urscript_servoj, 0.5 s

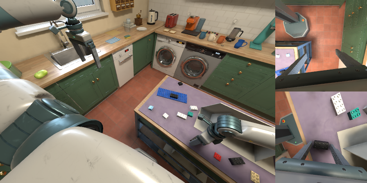R joints 83 46 -116 130 -115 70 32, 420 -215 889, 0 0 -100, 85 -53 0, 80. L joints 12 106 -3 116 108 -92 24, 400 543 1204, 0 0 -100, 0 100 0, 128. Torso joints 810. Base. Camera 120 40 1530, 54 32 -78, 51 -86 0
servoj([1.4563, 0.8043, -2.0221, 2.2759, -2.0015, 1.2300, 0.5508]) # right
rq_move(95) # right
servoj([0.2177, 1.8457, -0.0547, 2.0269, 1.8872, -1.6003, 0.4247]) # left
rq_move(0) # left
set_torso([0.810])
set_base([0.000, 0.000, 0.0000])

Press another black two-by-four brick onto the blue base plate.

servoj([1.4578, 0.8015, -2.0209, 2.2748, -1.9963, 1.2327, 0.5510]) # right
rq_move(151) # right
set_base([0.000, 0.000, -0.0001])
